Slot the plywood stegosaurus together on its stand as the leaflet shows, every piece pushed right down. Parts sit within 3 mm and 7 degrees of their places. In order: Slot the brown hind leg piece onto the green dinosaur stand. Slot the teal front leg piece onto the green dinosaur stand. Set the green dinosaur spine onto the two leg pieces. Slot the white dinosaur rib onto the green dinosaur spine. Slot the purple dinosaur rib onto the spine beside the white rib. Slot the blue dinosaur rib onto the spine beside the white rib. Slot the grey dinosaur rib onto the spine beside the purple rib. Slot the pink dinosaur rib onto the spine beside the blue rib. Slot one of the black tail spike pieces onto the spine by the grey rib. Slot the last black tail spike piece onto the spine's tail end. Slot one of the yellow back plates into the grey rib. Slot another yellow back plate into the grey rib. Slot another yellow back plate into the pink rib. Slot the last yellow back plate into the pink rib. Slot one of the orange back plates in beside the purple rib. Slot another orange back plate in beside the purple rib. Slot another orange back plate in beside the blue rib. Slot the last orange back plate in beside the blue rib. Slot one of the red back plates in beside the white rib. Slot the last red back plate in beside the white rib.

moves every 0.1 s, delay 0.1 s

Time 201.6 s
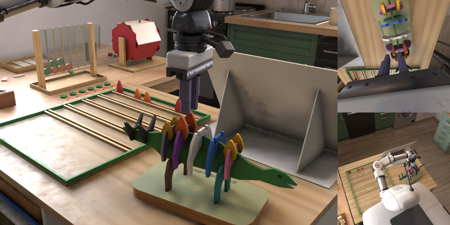C522 R515572438500600500448500415021e446511495

R491489544500502500500
R489495553500502500500
R488499556500502500500
R487502556500502500500
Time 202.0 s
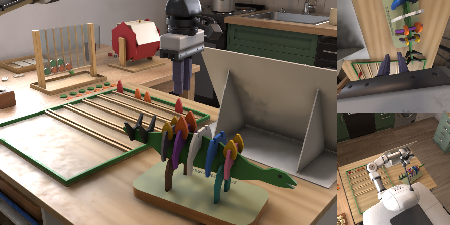C522 R511568456500600500446500416021e437509503

R486504555500502500500
R486505555500502500500
R487507556500502501500
R488508558500502501500
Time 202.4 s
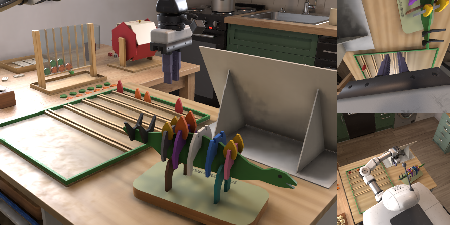C522 R505570479500600500443500418021e423511512

R488509558500502500500
R489509558500502500500
R489510557501502500500
R488512556501502500500
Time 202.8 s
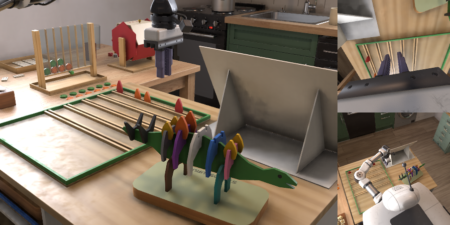C522 R500573503500600499441499419021e413515518

R486513555501502500500
R486514555500502500500
R487515556500502500500
R488516556500502500500
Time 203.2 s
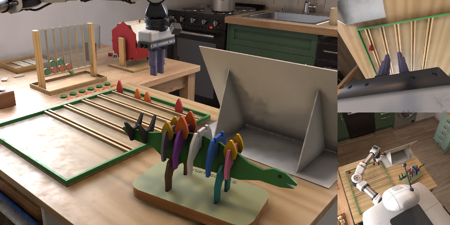C522 R495579526500600499438499421021e406519521

R489516555
R489518555501502500500
R489521554501502500500
R489524552501502500500
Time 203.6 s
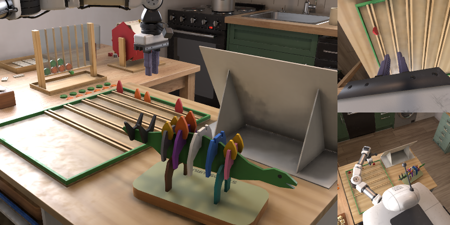C522 R490586548500600500436499423021e404524522

R489526550
R491528543501502500500
R493529534
R496526521
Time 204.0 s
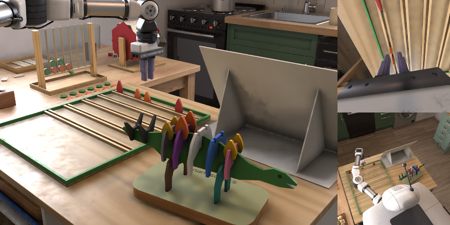C522 R485597568500600500434499425021e408531522

R499521510
R501513503
R501506500
hold
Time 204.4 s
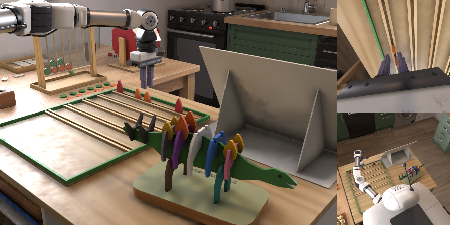C522 R485605572500600500434500425021e411536521

R500500500
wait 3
R501509499499501500500
R501517499
R500522499
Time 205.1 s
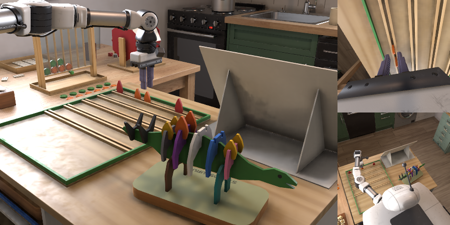C522 R485606572500600500434500425021e411537521

R499520500501500500496
R500513500
R500506501
R500502500500500500506
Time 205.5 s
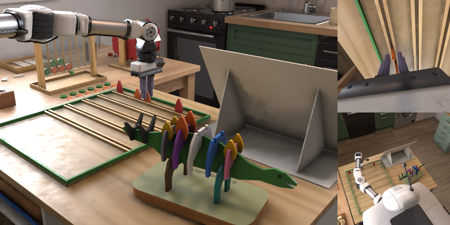C522 R485613571500600500433500425021e412541520

hold
R500500500500500500483
hold
hold
hold
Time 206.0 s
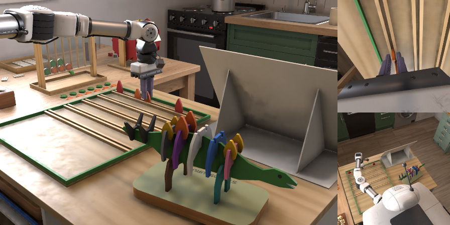C522 R485614572500600500433500425017e412541520

hold
hold
R500498500
R500490500
R500480498
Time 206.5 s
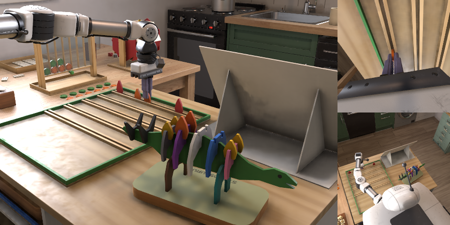C522 R485614572500600500433500425005e412541520

R503468489
R507460479
R510459467499499500500
R510464460499498500500
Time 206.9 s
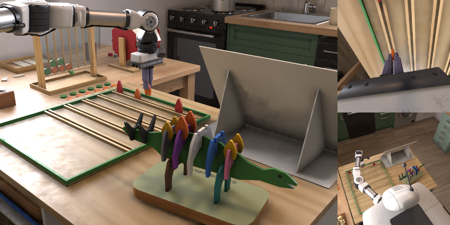C522 R486602567500600501433500426005e409534521

R511469455
R512473453499498500500
R513475452
R513478451500498500500
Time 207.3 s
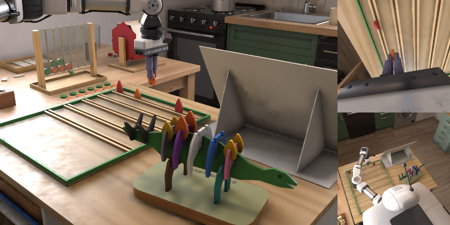C522 R491588550500600500435500424005e405526522

R514479449500498500500
R513481448
R514481448499499500500
R514482448499498500500
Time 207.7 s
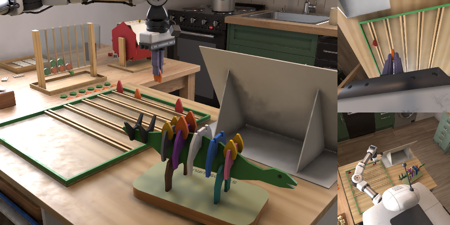C522 R496580529500600501437500422005e407520521

R515482448
R515483448500498500500
R515484448500498500500
R514486448500498500500
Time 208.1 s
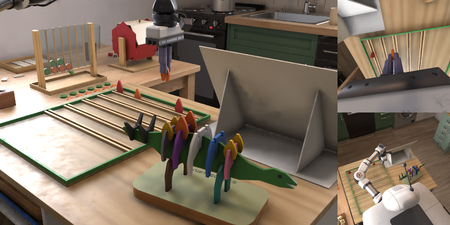C522 R502572508500600500439500421005e413515518

R514486448499498500500
R515486447
R516488447500498500500
R515491446500498500500
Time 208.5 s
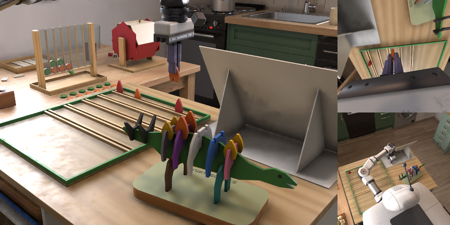C522 R509566486500600500441500419005e422511513

R514493446
R513495446499499500500
R514495445500498500500
R514495444500498500500
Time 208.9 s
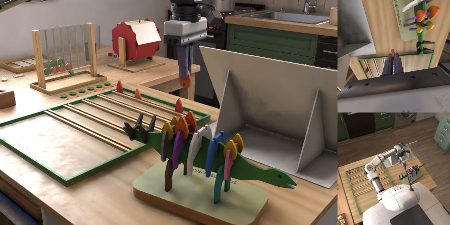C522 R515563464500600500443500418005e434508504

R514496445500498500500
R514499447500498500500
R514503448500498499500
R514507450500498499500
